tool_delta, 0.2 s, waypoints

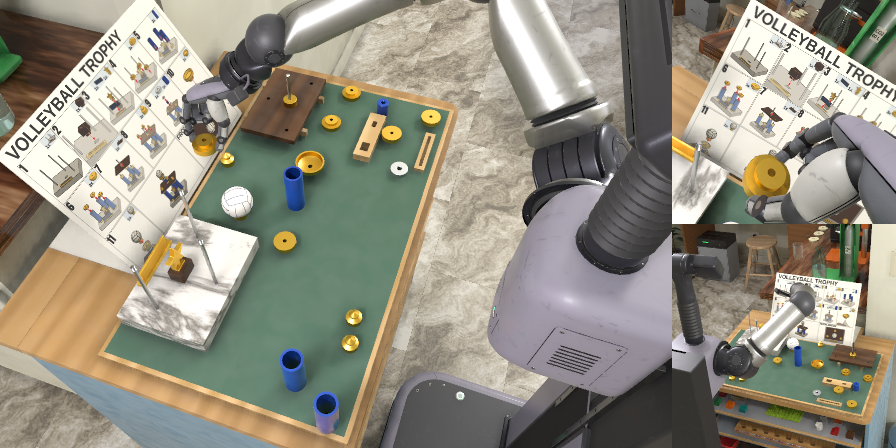R -210 653 606, -14 93 -35, -92 0 39, 24, tips 13 11 104, 13 59 105, 5 37 54, -8 36 48. Base. Camera 866, 0 83 56, 100 1 0

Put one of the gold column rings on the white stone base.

R540504505497500506485t501508499i501494499m500500499r500500500 B500500500
